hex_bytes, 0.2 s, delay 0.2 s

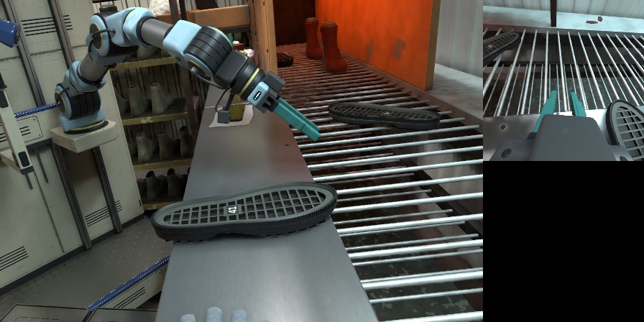R 109 249 681, 73 67 -11, -12 -3 -99, 26. Camera 1046, -4 40 92, 99 11 0

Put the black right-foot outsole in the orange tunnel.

6D899E6DD8338336F7AB6
